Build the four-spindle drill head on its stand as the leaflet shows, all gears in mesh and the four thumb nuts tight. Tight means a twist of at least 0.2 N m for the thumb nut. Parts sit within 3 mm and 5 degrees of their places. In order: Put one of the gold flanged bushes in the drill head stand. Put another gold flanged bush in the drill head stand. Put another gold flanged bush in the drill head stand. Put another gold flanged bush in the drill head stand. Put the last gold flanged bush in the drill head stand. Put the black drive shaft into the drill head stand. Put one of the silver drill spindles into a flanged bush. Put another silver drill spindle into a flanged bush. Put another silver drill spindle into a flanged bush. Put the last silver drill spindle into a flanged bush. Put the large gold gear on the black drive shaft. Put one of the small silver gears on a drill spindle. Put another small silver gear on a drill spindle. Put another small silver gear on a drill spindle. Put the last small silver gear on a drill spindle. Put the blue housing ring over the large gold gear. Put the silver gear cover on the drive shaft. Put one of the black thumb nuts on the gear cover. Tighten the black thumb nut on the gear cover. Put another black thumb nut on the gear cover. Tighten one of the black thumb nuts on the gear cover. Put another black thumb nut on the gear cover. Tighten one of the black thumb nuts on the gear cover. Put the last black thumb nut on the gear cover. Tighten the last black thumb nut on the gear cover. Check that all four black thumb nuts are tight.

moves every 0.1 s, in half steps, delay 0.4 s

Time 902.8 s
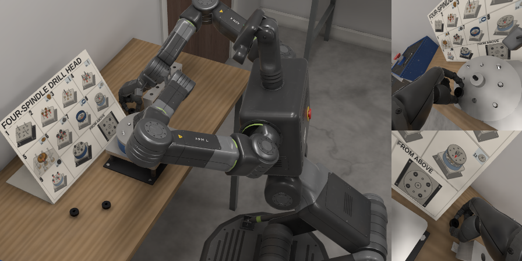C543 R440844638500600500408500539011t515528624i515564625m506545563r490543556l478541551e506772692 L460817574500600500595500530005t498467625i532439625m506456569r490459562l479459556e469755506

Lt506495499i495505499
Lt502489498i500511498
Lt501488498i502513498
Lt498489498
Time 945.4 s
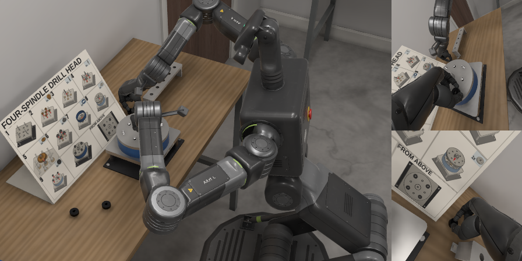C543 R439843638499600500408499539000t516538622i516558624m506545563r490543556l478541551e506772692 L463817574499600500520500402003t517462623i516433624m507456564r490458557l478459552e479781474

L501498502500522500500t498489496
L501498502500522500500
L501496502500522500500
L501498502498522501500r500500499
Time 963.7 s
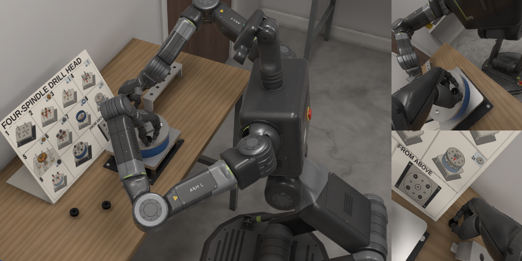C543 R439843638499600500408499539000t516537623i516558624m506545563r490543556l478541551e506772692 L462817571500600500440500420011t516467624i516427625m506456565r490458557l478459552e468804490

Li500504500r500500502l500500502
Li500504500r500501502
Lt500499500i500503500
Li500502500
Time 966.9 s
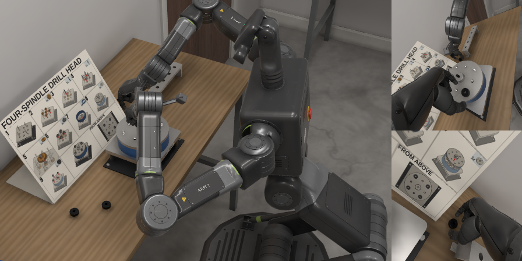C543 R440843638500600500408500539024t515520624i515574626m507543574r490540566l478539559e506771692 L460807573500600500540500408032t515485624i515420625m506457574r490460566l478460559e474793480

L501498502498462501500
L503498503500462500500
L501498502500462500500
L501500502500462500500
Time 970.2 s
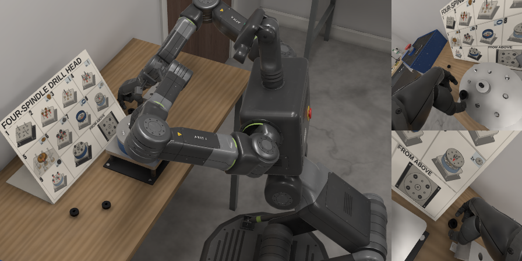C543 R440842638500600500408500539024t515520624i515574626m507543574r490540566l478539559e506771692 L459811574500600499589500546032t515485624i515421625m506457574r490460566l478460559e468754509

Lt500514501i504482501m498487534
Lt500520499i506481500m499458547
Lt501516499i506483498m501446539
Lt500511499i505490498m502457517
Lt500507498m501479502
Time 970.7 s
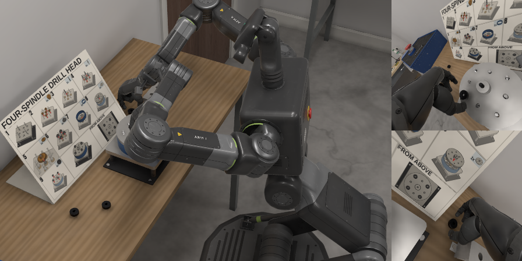C543 R440843638500600500408500539024t515520624i515574626m507543574r490540566l478539559e506771692 L459811574500600499589500546038t515489625i516416626m506457580r490460566l478460559e469754509

Lm500487499
Lt500503499
hold
hold
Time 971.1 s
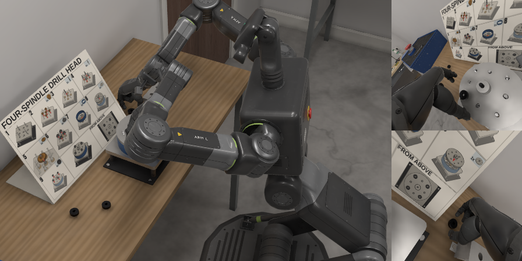C543 R440843638500600500408500539024t515520624i515574626m507543574r490540566l478539559e506771692 L459811574500600499589500546094t515508624i523395625m506404626r490460566l478460559e469754509

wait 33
L504500499t500490502i500505501m500505500e503494500
L506504500t500487502i500510501m500510500e505488503
L506510500t500484501i500512500m500512500e507488505
L504512502t500488500m500512500e504490505
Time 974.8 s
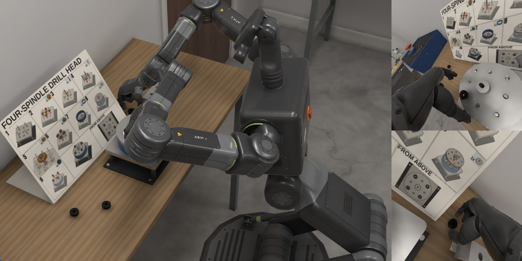C543 R440843638500600500408500539024t515520624i515574626m507543574r490540566l478539559e506771692 L459811574500600499589500546096t515512623i524395624m506393625r490460566l478460559e469754509

L503514500t500490500i500508499m500512500e504492505
L502514499t500488500i500511500m500512500e504490505
L502518499t500492500i500513500m500512500e504492505
L503514500t500489500i500512500m500512500e504492505
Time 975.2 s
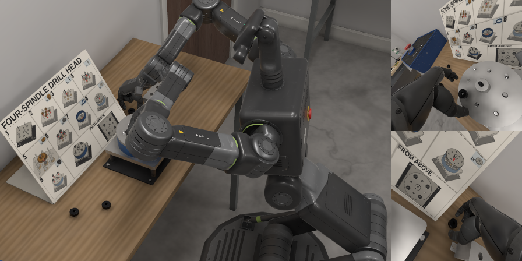C543 R440843638500600500408500539024t515520624i515574626m507543574r490540566l478539559e506771692 L460813574500600500589500546077t515497625i524407626m506404625r490460566l478460559e469752509

L503510500t500498500i500501500m500502500e501498504
L503504500t501485497i499506499m500506498r500499498l500500499
Lt500499500i500504500m500504500r500499500l500500501
Lt499499500r500500501
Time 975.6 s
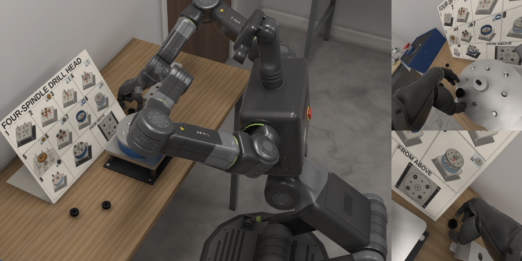C543 R440843638500600500408500539024t515520624i515574626m507543574r490540566l478539559e506771692 L459816574500600499589500546051t515485625i524420625m506420626r490460566l478460559e470750510

Lt500498500m500501500r500500501l501500501
Lt501483497i499507499m500506498r500500498l501500498
Lt500497500i500504500m500505500r500501500l500501500
Lt499503501i500504500r500500501
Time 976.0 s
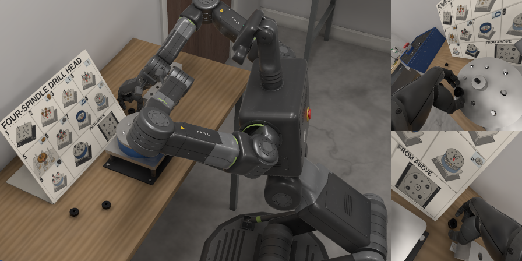C543 R440842638500600500408500539024t515520624i515574626m507543574r490540566l478539559e506772692 L460818574500600500589500546036t516477624i523426625m506427625r490459565l478461559e470750511

Lt499506501i501503501m500503501l500500501
Li500504500m500504500
Lt500502500i500505500m500505500
Li500505500m500504500
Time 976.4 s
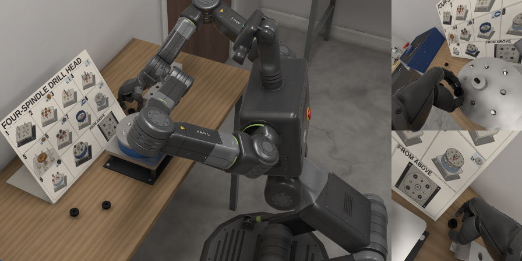C543 R440842638500600500408500539024t515520624i515574626m507543574r490540566l478539559e506772692 L460818574500600499589500546026t516472624i523431625m506432625r490460565l479461559e470750511

Li500502500m500505500
Lt501486497i499505498m500505498r500500498l500500499
Lt503472491i498512495m500511494r500500497l500500497
Lt504463485i497518493m499516491r500500497
Lt503471489i498515494m500513493r500500497l501500497
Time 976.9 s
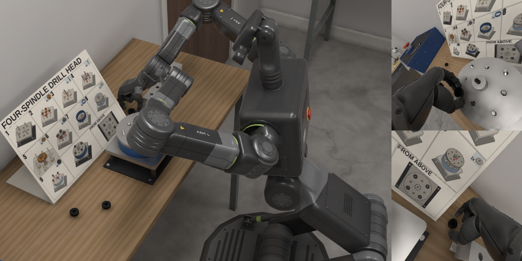C543 R440843638500600500408500539024t515520624i515574626m507543574r490540566l478539559e506772692 L460818574500600499589500546027t515477624i524436626m506436625r490460566l479461560e470750511

Lt503471489i498517494m500514494r500500497l501499498
Lr500500497l501499498
Lt503469487m499515493r500500497l500500498
Lt504466485i496519493m499516492l500500498
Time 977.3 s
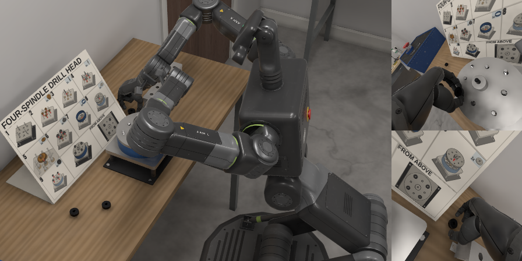C543 R440843638500600500408500539024t515520624i515574626m507543574r490540566l478539559e506772692 L460818574500600499589500546019t515471623i524437625m506438624r490460564l479461557e470750511

Lr500499497l500500498
Ll500499498
Lr500499498
hold
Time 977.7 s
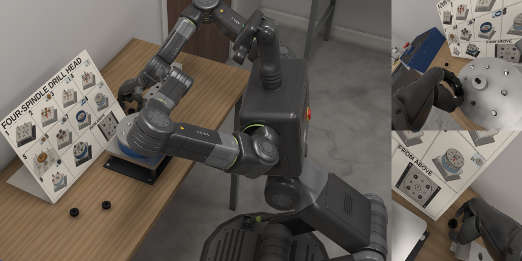C543 R440842638500600500408500539024t515520624i515574626m507543574r490540566l478539559e506772692 L460818574500600499589500546018t515471623i525437625m506439624r490460560l479460555e470750511

Lr499499499l500499499
hold
L501498502500502500500
L501496502500506500500r500499499
L503496500500510500500
L502498499500512500500
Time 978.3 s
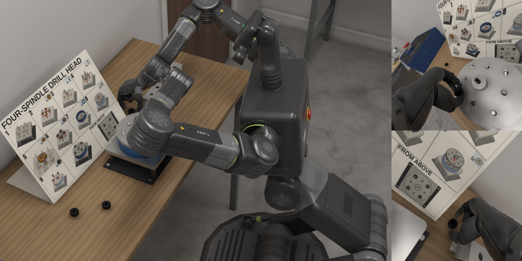C543 R440843638500600500408500539024t515520624i515574626m507543574r490540566l478539559e506772692 L460818574500600500589500546018t515471623i524437625m506439624r490458557l479459552e470750511

L501498502500514500500
L501498502500514500500
L501498502500512500500
L501498502500512500500t503466485i496520492m500514493
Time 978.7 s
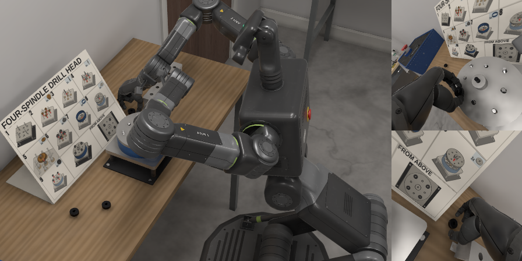C543 R440843638500600500408500539024t515520624i515574626m507543574r490540566l478539559e506772692 L460818574500600499591500542018t515470623i524437625m506439624r490457556l478458551e471750510

L501498502500512500500
L501498502500514500500
L501498502501514502500
L501496502503512500500
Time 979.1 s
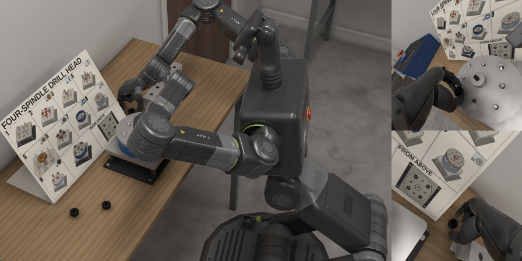C543 R440842638500600500408500539024t515520624i515574626m507543574r490540566l478539559e506772692 L460818574500600499594500533018t517471623i524437625m505440624r490457556l478458551e471751507

L501496502502512499500
L501496502500514500500t499466485m500512495
L503496503500514500500
L503498503500512500500
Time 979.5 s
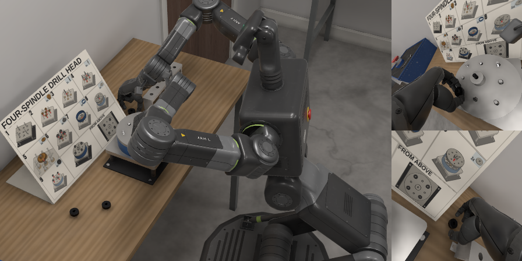C543 R440842638500600500408500539024t515520624i515574626m507543574r490540566l478539559e506772692 L460818574500600499597500525018t518471624i522436625m506440624r490457556l478458551e471752505

L503498503500512500500
L503498503500514500500
L503498503500514500500t497466485m500513494
L501496502500514500500e505500488
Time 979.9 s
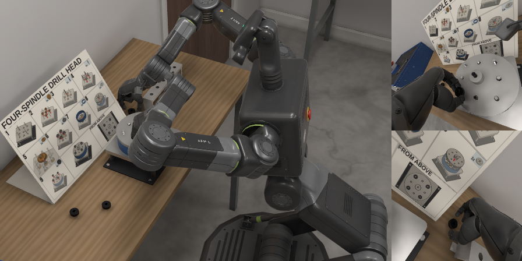C543 R440843638500600500408500539024t515520624i515574626m507543574r490540566l478539559e506772692 L460818574500600500599500517018t518471624i521436625m506440625r490457556l478458551e472753502

L503496500500514500500
L504498502501514502500
L504498502500512500500t496466485i499521492
L504496502500512500500
